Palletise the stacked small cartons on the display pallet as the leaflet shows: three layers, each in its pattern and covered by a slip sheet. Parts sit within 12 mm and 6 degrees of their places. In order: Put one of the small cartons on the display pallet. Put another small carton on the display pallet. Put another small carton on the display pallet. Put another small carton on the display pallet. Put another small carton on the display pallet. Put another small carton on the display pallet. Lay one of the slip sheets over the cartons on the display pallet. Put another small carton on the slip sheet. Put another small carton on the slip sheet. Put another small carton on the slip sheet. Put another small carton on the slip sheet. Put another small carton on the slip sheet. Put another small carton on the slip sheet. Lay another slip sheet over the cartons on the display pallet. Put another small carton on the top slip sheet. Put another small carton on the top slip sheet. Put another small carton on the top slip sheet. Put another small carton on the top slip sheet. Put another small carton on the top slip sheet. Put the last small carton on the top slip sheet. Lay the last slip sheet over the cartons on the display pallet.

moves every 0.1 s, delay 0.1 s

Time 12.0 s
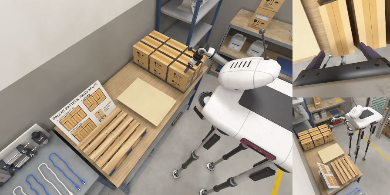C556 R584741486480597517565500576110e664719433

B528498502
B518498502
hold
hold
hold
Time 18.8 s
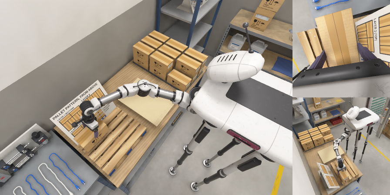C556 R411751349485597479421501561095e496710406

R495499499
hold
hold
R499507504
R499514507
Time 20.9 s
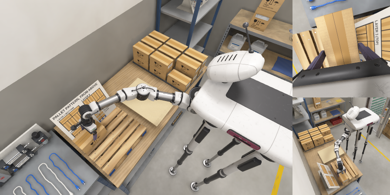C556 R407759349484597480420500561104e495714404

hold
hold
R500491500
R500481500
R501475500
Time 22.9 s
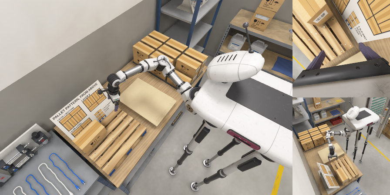C556 R445745401481597487452502588107e530701457

R535499549500515497500
R535499549500514497500
R534500549500514498500
R534500549500515498500
R535499549500515498500
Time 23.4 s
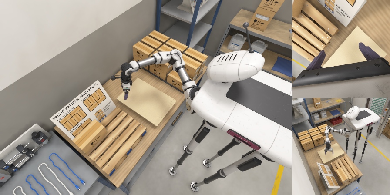C556 R465745429482598493479503598107e559700472

R535499549500515498500
R535499549500515497500
R535500548500514497500
R535500548501514498500
R535500548501515498500
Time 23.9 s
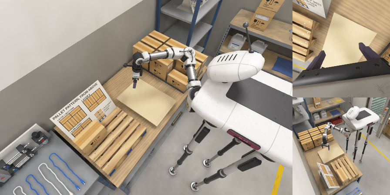C556 R483745454484599497506504600107e582700475

R535499549500515498500
R535499549500515498500
R536500549500515498500
R536500548501515498500
R535500548501515498500
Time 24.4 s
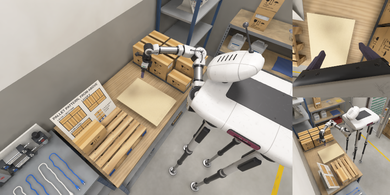C556 R500744477487599501530503595107e597700474

R535499548500514497500
R536499548500514497500
R535500548501514498500
R536500548501513498500
R535499547501511499500
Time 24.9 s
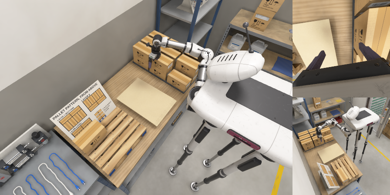C556 R520744504491600504556501583107e609700471

R532499545501507499500
R530500540500505499500
R523500531
R517500523
R508500512
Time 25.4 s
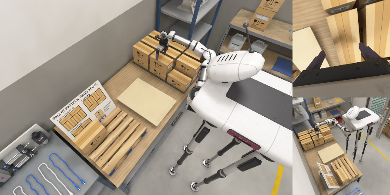C556 R535744524493600505564501577107e612702471

R503500504
hold
hold
R499510501
R498520501
R499525500
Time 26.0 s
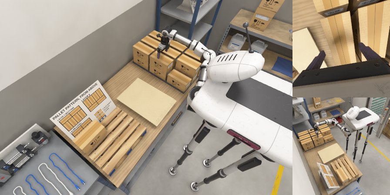C556 R536746527493600505564500577107e612704471

R499524500
R500520500e504513502
R500515500
R500508500
hold
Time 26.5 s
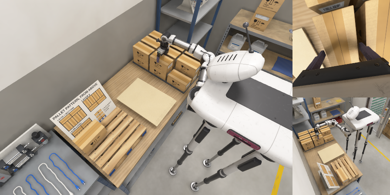C556 R536757527493600505564500577107e614709472

hold
R500500500501500500484
hold
hold
hold
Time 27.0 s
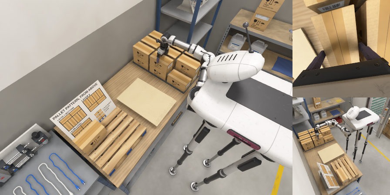C556 R536757527493600506564500577099e614709472

hold
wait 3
R499491498500500500505
R497483495
R490482483500499500500
R482487470500498500500
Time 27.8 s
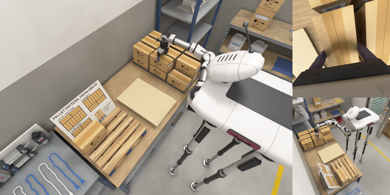C556 R535753525493600506564500577095e614707472

R474492460500494500500
R471494455499490500500
R469496452499486500500
R469496452499483500500
R469497452500482500500
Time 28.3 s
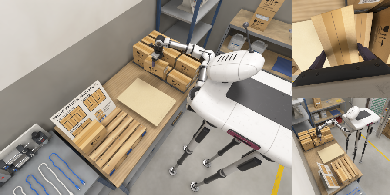C556 R521749503492600505550500587095e611703471

R469498452500482500500
R468498451500481500500
R468498452499481500500
R468499453499482500500
R467500453500482500500
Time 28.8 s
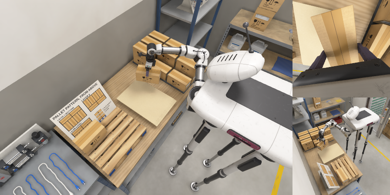C556 R503749476492600501516500599095e597702474

R466500453500481501500
R466500453500481501500
R466501454499482500500
R466502455500482500500
R465502455500481500500
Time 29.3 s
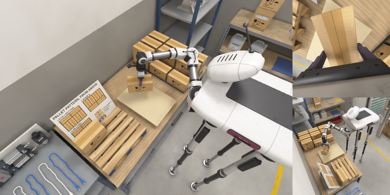C556 R485749452492600499482500598095e577701475

R465501455500481500500
R466501455500482500500
R466501455500482500500
R466500454500481500500
R466499454500481501500
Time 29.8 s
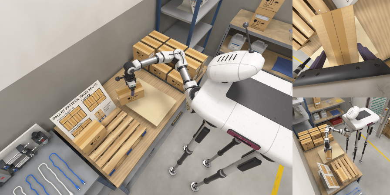C556 R469750431493600496453500588095e557701472

R467500454500482501500
R467500454499482500500
R467499454499483500500
R467499454500485501500
R469500458500489501500
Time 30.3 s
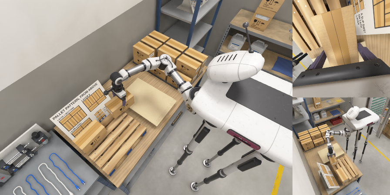C556 R451750407495600493427501569095e533703460

R472501463500493500500
R478501471500496500500
R484501479
R492500490
R498499497500500501500
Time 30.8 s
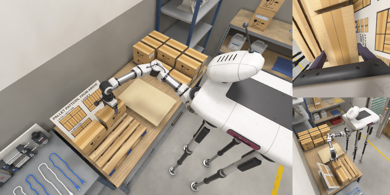C556 R439751391495600493421500561095e517704446

R500499500
hold
R500500500
R500507498
R500513496
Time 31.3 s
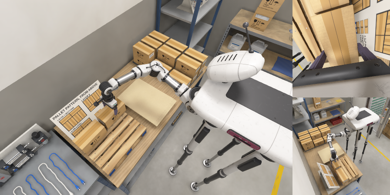C556 R439752391495600493421500561095e516704445

R499516496
R499514498
R500511499
R500508499500500500514
R500505500500500500505
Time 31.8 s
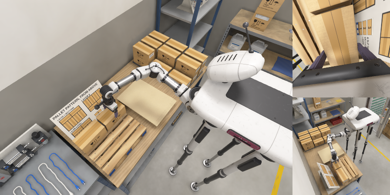C556 R439759390495600493421500561095e515708446

hold
hold
R500499500500500500495
hold
R500500500
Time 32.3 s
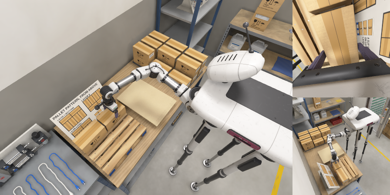C556 R439759390494600493421500561100e515708446

hold
R500500500500500500496
R500500500
hold
R500500500500500500506
hold
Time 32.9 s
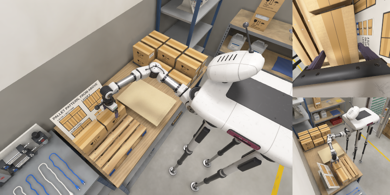C556 R439759390494600493421500561099e515708446

hold
R500491500
R500481500
R500475499
R501475501
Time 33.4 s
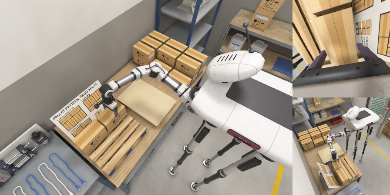C556 R439754390494600493421500561099e516706445

R503480510
R507485521500501500508
R512491536500503501500
R515495547500506502500
R517498554499510503500
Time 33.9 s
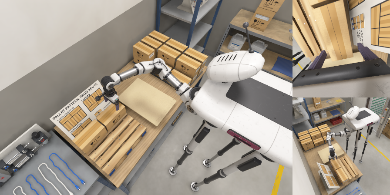C556 R443746400493600494423499563099e521702449

R517499556499513505500e539504534
R517499556499515506500
R517499556499517506500
R518499556499517506500
R517499556499517506500
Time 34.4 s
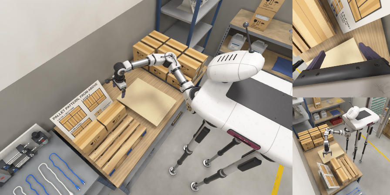C556 R452745429482598495442493581107e542703466

R517499556500517506500
R517499556500518506500
R517499556499518506500
R518499557499517506500
R518499557500517506500
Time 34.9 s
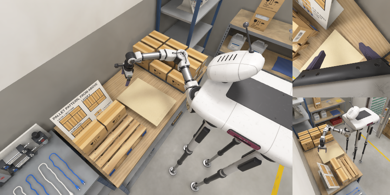C556 R462744461469595502474490596107e567705475

R518499557500517506500
R517499556499517507500
R518499557499518507500
R518498557500518506500
R518498557500517506500
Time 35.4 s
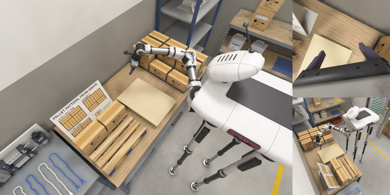C556 R471744491461591512507490599107e582708477

R518499557500517506500
R519499557500518507500
R519499557500518507500
R519499557500517506500
R518499557500517506500e506509501
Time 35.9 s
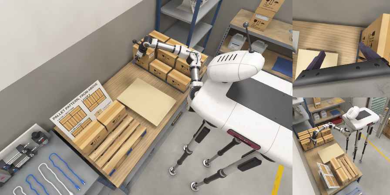C556 R481743520456586524538493592107e590711478

R518498557499517506500
R519498556500516506500
R519498555500514506500
R518499552500511504500
R515499547500507502500
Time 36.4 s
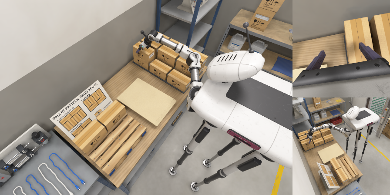C556 R490742547455583534560499580107e590714478

R512499536501504501500
R508499526
R504499513
R501500504
hold
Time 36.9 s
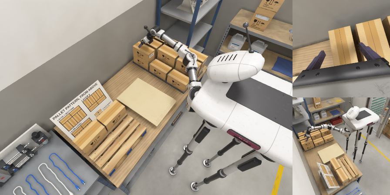C556 R495742561456582537564500577107e584715479

hold
R501509500
R502519500
R502526500
R500525500
R500521500
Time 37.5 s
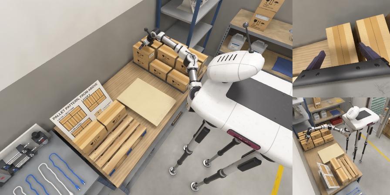C556 R495750561456582537564500577107e586720479

R500515500
R500508500
hold
hold
R500499500500500500484
hold
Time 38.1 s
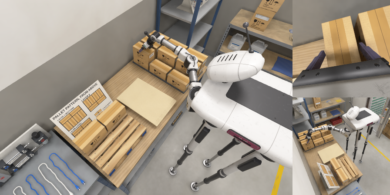C556 R495755561456582537564500577107e587722480

hold
hold
hold
hold
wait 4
R500492498500500500505
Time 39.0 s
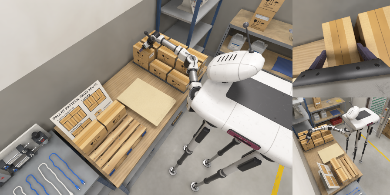C556 R495755561456582537564500577095e587721480

R499483494
R496480480
R494483464
R492487453
R491488447
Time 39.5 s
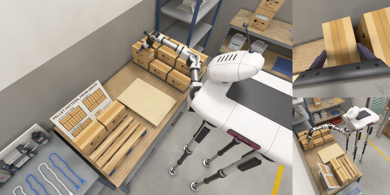C556 R493748551456582537564500577095e591717479

R490489444
R490489443
R490490444
R490490444
R490490443499499501500
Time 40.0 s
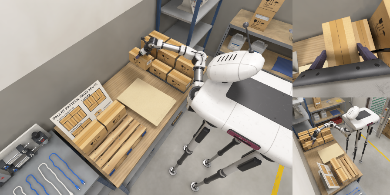C556 R488742519456582537564499577095e600709476

R491490443
R491490443
R491490443e493486497
R490490443500499500500e490488498
R491490443
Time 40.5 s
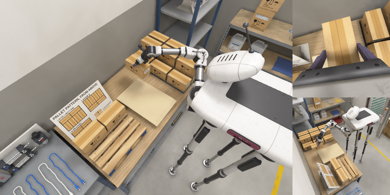C556 R483738490456582537564500577095e599702474

R491489443
R491490443e479497502
R491490443e474499502
R492490444e472494500
R492489443e466497500
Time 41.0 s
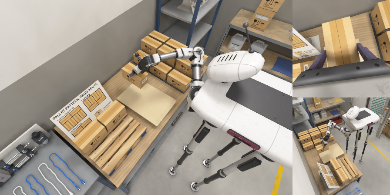C556 R479733460456582536563500577095e587697474

R492489442500499500500e463496498
R492491443e459497496
R492490444e455496493
R492491443e455492489
R492491443
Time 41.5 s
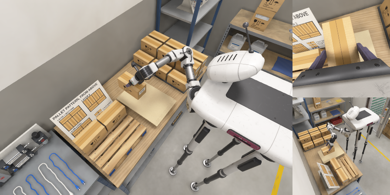C556 R475728434456582536563500578095e570696473

R492492443
R492493443500499500500e454488477
R491494443e449497475
R491495443e452494470
R490496443
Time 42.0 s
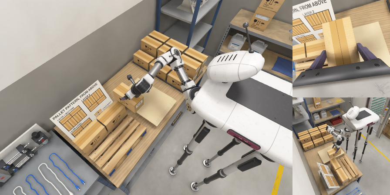C556 R471725404456582536562499578095e546689461

R489497443500499501500
R489499443e462490459
R488501444e456504458
R486503444e457508456
R485506444e465504453
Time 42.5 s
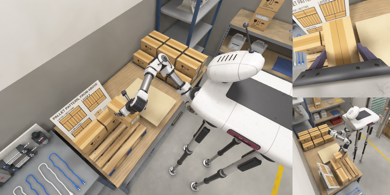C556 R465724375455582536562499579095e524685441

R484507445e472500451
R483508446e475502451
R480511448
R478514449
R476517451500499501500
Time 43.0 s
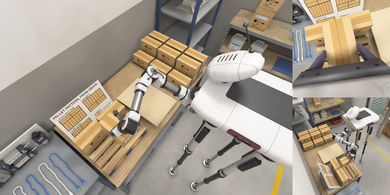C556 R454730344456582536562499579095e505688410

R473519453
R471523457
R469525460
R468526467
R470524473
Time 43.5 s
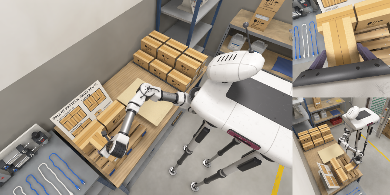C556 R439742322455582536562499579095e499697385

R475520482
R481515488
R489509495
hold
hold
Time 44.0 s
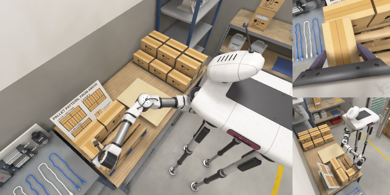C556 R431749316455582535561500579095e498703376

hold
R499506502
R497514503
R496520504
R497521503
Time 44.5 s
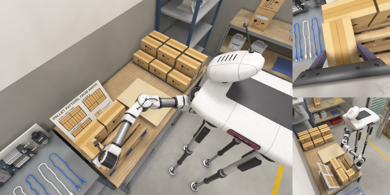C556 R430754317455582535561500579095e497705377

R499516501
R500510500500500500514
R500504500500500500505
hold
hold
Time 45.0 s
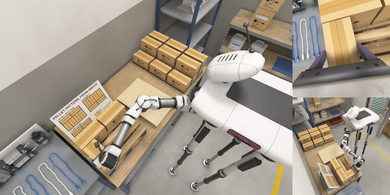C556 R429758318455582535561500579095e496707377

hold
hold
hold
hold
hold
R500490500
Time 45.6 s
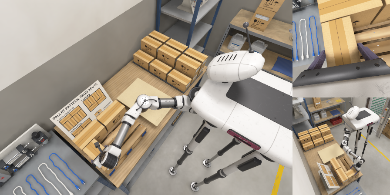C556 R429759318455582535561500579100e496708378

R500481500
R501475499
R501476501
R504479509
R510485520500500500507
